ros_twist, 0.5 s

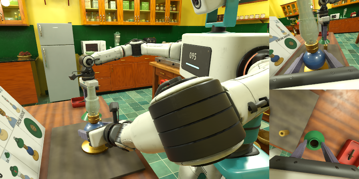R 541 -331 45, 0 0 -100, 53 -85 0, 64. L 503 -63 77, 47 -81 -34, -86 -50 0, 85. Base. Camera 414 558 435, -12 -94 -31, -99 13 -1

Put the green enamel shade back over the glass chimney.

right_twist: {linear: {x: 0.001, y: 0.001, z: 0.024}, angular: {x: 0.00, y: 0.00, z: 0.00}}
right_gripper: {position: 0.037}
left_twist: {linear: {x: 0.000, y: 0.000, z: 0.000}, angular: {x: 0.00, y: 0.00, z: 0.00}}
left_gripper: {position: 0.076}
cmd_vel: {linear: {x: 0.000, y: 0.000}, angular: {z: 0.000}}
